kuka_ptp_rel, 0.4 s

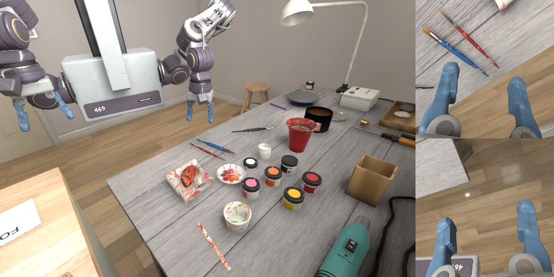R joints 162 30 54 115 73 -57 -28, 301 -180 240, 0 0 -100, 20 -98 0, 72. L joints 153 38 46 126 60 -41 -47, 305 199 144, -5 -6 -100, -60 -80 8, 58. Torso joints 404. Base. Camera 838 -31 419, -77 36 -52, 46 89 -6

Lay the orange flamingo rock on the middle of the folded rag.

END
